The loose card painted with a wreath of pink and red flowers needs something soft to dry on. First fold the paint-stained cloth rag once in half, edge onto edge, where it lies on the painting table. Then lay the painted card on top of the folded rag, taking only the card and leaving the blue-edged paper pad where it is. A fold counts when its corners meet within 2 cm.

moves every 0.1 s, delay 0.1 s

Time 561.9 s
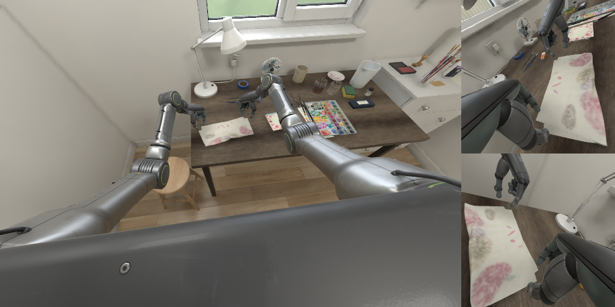C559 R522671418502599489418508556024t518527648i518585649m508552588r488548579l475546571e563616330 L454671398506599488444493417023t518473648i518415650m508449588r488452579l474454571e427628301

R509505491499523504500t500499500i500499500m500500501r499500500l500500501 L512501510509521504500t500495499i500506499r500500499l500500499
R509508491499524505500t499500500i500499500m500500501l500500501 L512504511509521504500t499503501i499497501r500500501l500500501
R507510492500524505500t500511498i501488498m500500498r500500499l500501499 L512506510509521504500i499498500m500500501
R505512494500524505500t500499500i499500500m499500500r501500500l501500500 L510508509510521503500
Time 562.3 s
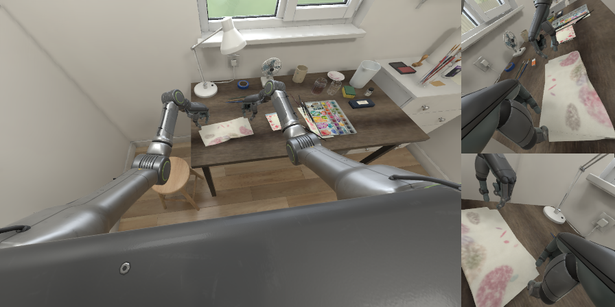C559 R524672416494599489434505575021t518528647i518582649m508552588r488548578l474546571e566624323 L458672402499600496427497431017t518469647i519420649m507448588r488452578l475454571e429625305

R504512496500523505500t500503500i500497500l501500500 L508511506510522503500t500501500
R503511497500523505500t500494502i499508502m500500502r500500501 L506512504510522503500l500500499
R502510497499523504500t500497501 L504512501509521504500
R501509497499520503500i499504500 L502511499508517503500
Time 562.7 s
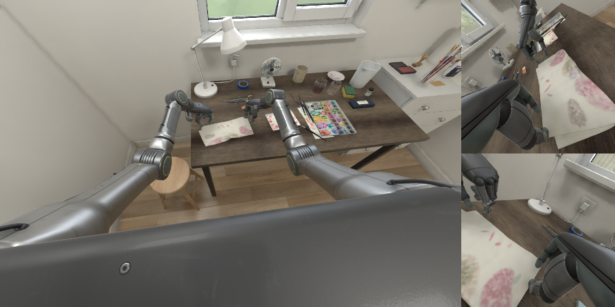C559 R525677415486599491456502590016t518532647i519579649m507552588r489548578l475546571e567631315 L460675405496600508413500451021t518471648i518418649m507448589r488452579l475454571e430621308

R500507498500516503500 L501510498506514502500
R500506498 L500508498
R500504499 L499506499502504501500
R500503500500502500500 L499504499
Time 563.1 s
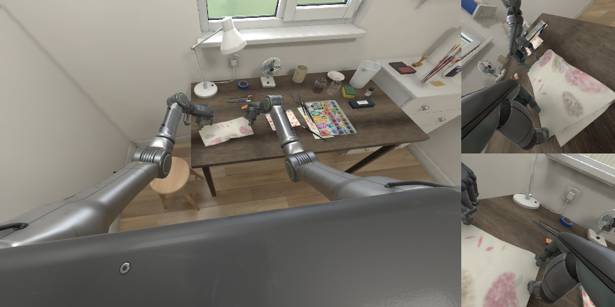C559 R525680414480598493474501597020t518529648i518582649m508552589r488548578l475546571e566634311 L461679406495599516406500467021t518471648i518418649m507448589r488452579l474454571e430620309

hold
hold
hold
R500502498t500502500i500500501 L501503499t500498500i500501500
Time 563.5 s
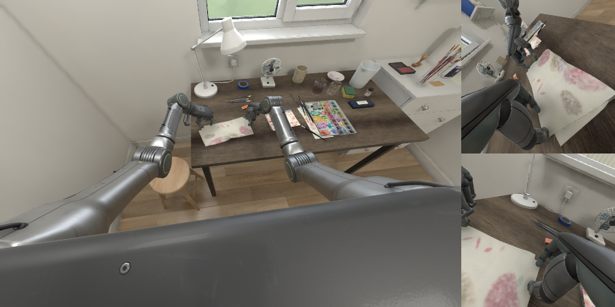C559 R525680415480598494476501597020t518529648i518582649m508552589r488548578l475547571e565635312 L461680406494598517405500468021t518471648i518418649m507448589r488452579l474454571e430620310

R501503496t500505500i500497500 L502503500t500495500i500504500
R501503495t500505500i500496500 L503503500
R501503495t500505500i500495500 L504503500t500494500i500504500
R501503495t500504500 L505503500t500494500i500504500
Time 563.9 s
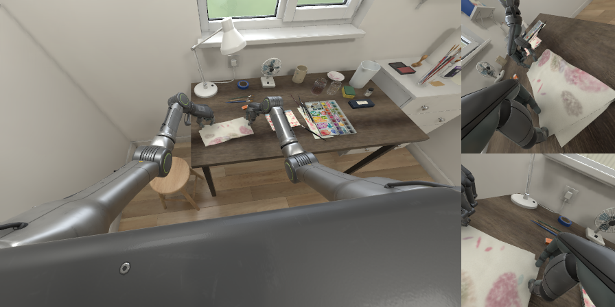C559 R525680415480598494476501597015t518533648i518579649m508552589r488548578l475547571e565635311 L462680407494598517405500468018t518470648i518421649m507448589r488452579l474454571e430620310

R501503495t500504500i500496500 L505503500i500504500
R501503494t500504500i500495500 L505503500t501493499i500504500
R501503494t500504500i500495500 L505503499t501492499i500504500
R502503494t499504500i500495500 L505503499i500504500
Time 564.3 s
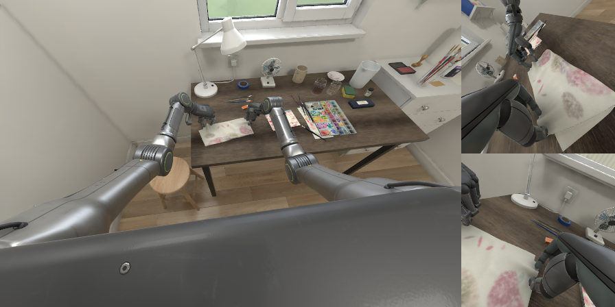C559 R526680414480598495476500597008t518538648i518575649m508552589r488548578l475547571e566636310 L463680407494598517405500468011t517466648i519426649m507448589r488452579l474454571e431619311

R502503494t500504500i501494500 L505503499t501494500i500503501
R502503494t500504500i501494500 L505503499t501495500i500503501
R501503495t500504500i501494500 L505503499t501494500i500503501
R501503496t499504500i500494500 L504503499t501494499i501504500
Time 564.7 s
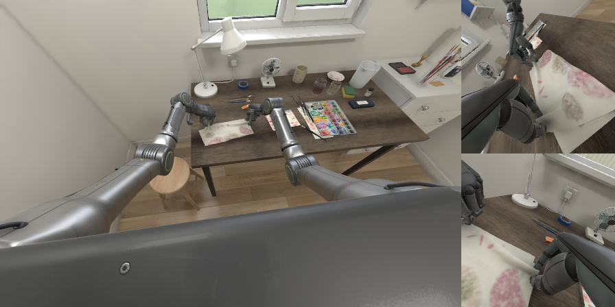C559 R526680413480598494476501597000t518543648i519569650m508552589r488548578l475547571e566636309 L465680408494598517405500468003t517461648i519433649m507448589r488452579l474454571e432618311

R501503496t499504500i500494500 L504503499t501493499i501504500
Rt500505500i501494499 Lt501494500i501504500
Rt500505500i501493498 Li500503500
Rt500506499i500497499 Lt500494499i500504499
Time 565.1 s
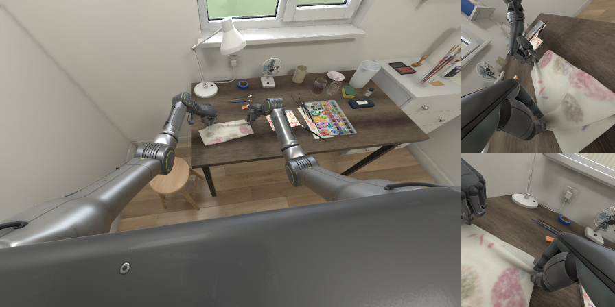C559 R526680412480598494476501597000t518547649i520565650m508552589r488548578l475547571e566637308 L466680408494598517405500468000t517457649i520438650m507448589r488452579l474454571e433618312

Rt500508497i501491497m500500499 Lt501491499i501505499
Rt502523491i504475490m500500497r500500497l500500498
Rt505536483i508462481m500500496r500500496l500500497 Lt502488496i502509497m500500499r500500499
Rt505540479i508458477m500500496l501500497 L500504498t503472489i504525489m500500496r500500497l501499497
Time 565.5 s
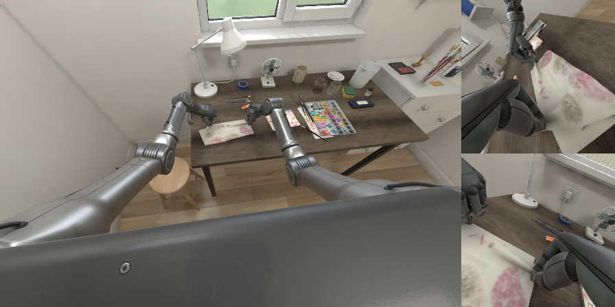C559 R526680412480598494476501597000t519548649i521564650m508552587r488548577l475547570e566637309 L466680408494598517405500468000t517455650i520437650m507448589r488452579l474454571e433618312

Rm500500496r500500497l501501497 Lt505459480i507538480r500500496
Rm500500496r500500497l501501497 Lt506456478i508540477m500500496l501499497
Rm500500496r500500497l500500497 Li508540477m500500496r500500497l501499497
Rm500500496r500501497l500500497 Lm500500496r500500497
